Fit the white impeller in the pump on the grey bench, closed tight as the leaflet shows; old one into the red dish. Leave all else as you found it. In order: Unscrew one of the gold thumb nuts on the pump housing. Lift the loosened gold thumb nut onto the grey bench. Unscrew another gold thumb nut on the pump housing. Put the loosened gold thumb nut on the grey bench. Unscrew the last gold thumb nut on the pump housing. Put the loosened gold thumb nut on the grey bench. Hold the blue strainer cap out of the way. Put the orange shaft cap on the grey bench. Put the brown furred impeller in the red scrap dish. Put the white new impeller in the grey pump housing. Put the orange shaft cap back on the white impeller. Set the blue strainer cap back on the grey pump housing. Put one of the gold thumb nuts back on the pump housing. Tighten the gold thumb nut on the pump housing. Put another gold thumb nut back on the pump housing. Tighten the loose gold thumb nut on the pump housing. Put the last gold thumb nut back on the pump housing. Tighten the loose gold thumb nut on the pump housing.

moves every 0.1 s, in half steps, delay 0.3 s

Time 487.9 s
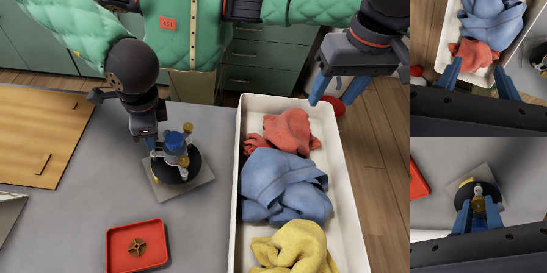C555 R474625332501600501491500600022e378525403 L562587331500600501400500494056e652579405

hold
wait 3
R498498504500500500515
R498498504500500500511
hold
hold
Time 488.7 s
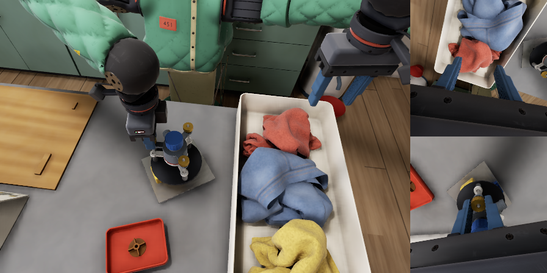C555 R474625332500600500496500600022e380523405 L562587331500600501400500494056e652579405

R500496502500486500500
R500496502500446500500e486534473
R498498502500410500500
R496500502500396500500e466562459
R496498502500390500500
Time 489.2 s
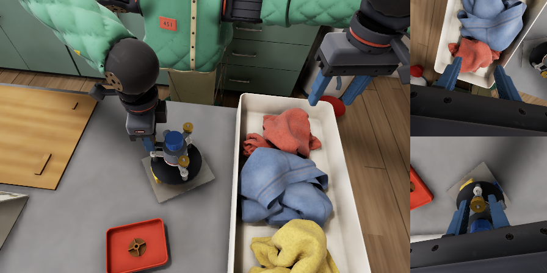C555 R474625332500600501493499600033e379523404 L562587331500600501400500494056e652579405

R500496502500392500500e473560461
R500498502500390500500e475560464
R500498502500390500500e481556466
R498498502500392500500
R498498502500390500500e483558468
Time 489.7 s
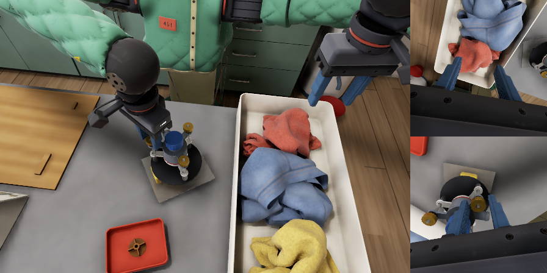C555 R474625332500600501418499558033e370536397 L562587331500600501400500494056e652579405

R498498502500392500500e487554471
R498496502500392500500e488550473
R498498504500390500500e490552473
R500498504500390500500
R500498502500390500500e494550475
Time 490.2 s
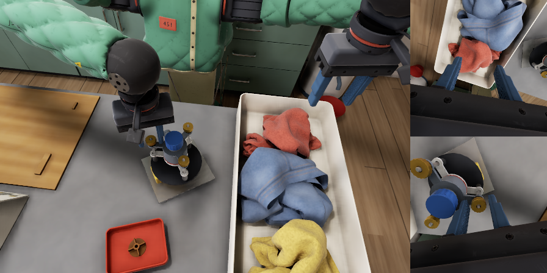C555 R474625331499600500406500465033e364549391 L562587331500600501400500494056e652579405

R498498502500390500500
R498498502500392500500e498544478
R498498502500392500500
R500496502500390500500e500542480
R498498502500388500500
